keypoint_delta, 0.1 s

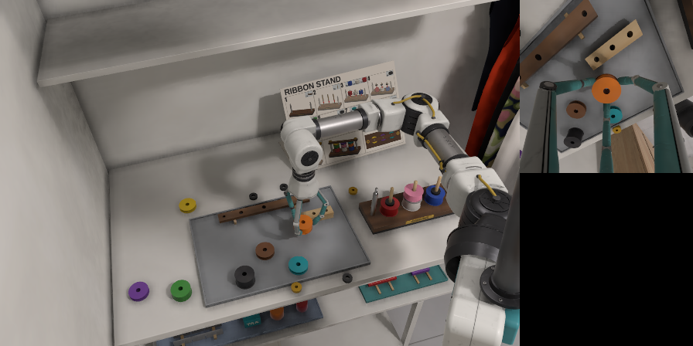R 57 1065 869, -1 100 0, 63 1 -77, 49, tips 0 -30 198, 26 16 199, -27 16 199. Base. Camera 1133, -5 70 71, 100 7 0

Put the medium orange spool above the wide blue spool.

R505432502512501492489501512t500515497i479488494m520487494 B500500500
